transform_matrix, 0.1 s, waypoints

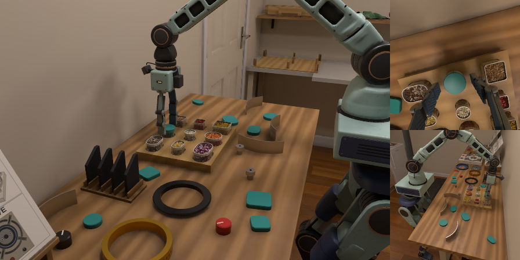R 603 99 67, 0 0 -100, 1 -100 0, 73. Base. Camera 149 1008 496, 33 -85 -41, -93 -37 0
matrix: 1.000 0.013 0.002 0.603 0.013 -1.000 0.001 0.099 0.002 0.000 -1.000 0.067; gripper: 0.073
base: 0.000 0.000 0.000

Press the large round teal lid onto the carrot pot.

matrix: 1.000 0.013 -0.002 0.600 0.013 -1.000 0.002 0.098 -0.002 -0.002 -1.000 0.086
base: 0.000 0.000 0.001
